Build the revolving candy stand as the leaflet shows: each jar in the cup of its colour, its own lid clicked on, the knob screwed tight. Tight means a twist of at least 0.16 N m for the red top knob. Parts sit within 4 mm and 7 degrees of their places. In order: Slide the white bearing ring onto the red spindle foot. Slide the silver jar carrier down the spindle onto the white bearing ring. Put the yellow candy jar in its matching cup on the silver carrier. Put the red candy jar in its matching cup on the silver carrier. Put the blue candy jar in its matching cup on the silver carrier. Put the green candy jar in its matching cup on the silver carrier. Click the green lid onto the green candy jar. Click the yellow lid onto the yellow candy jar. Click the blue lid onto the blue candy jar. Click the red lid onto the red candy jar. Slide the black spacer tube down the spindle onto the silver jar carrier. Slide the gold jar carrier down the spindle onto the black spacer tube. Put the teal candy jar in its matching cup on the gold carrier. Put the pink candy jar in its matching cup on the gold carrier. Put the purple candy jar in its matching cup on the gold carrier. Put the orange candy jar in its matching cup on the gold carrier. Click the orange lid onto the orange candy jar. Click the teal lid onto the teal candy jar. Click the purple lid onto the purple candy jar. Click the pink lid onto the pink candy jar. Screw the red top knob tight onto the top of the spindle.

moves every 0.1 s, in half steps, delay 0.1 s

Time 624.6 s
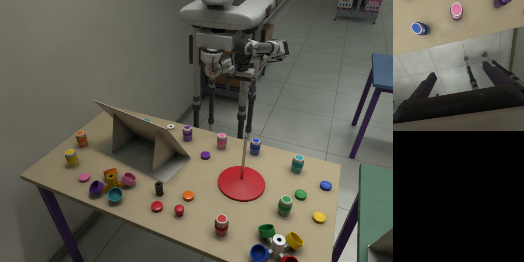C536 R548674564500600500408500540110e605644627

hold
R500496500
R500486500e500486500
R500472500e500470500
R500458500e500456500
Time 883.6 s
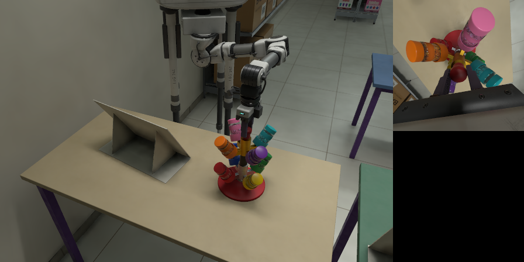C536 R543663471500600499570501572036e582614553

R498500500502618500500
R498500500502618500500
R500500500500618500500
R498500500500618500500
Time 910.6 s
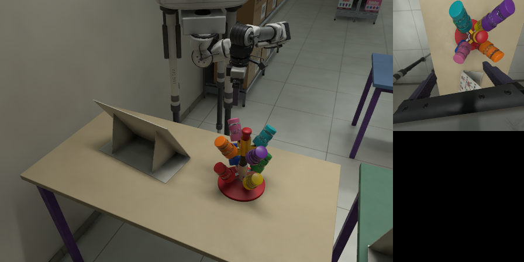C536 R535638495501600500476500403110e585603567

hold
hold
hold
hold
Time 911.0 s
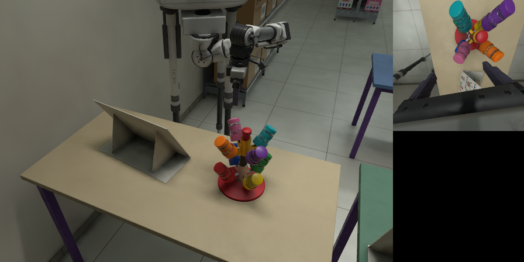C536 R535638495500600500476501403110e585603567

done
